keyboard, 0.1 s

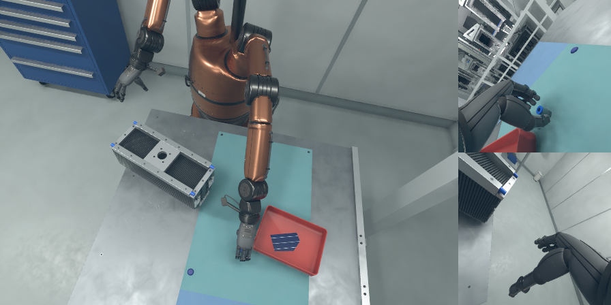R -289 797 715, 0 100 0, -82 0 -57, 81, tips 13 -10 103, 18 89 104, 3 90 105, -11 90 102. L 113 921 186, -2 97 -25, 9 25 96, 31, tips 13 -17 104, 18 -61 106, 3 -61 105, -11 -61 102. Camera 949, 7 86 51, 100 -9 0

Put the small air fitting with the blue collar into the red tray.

L> f2 x9 index 0 1 0 middle 0 1 0
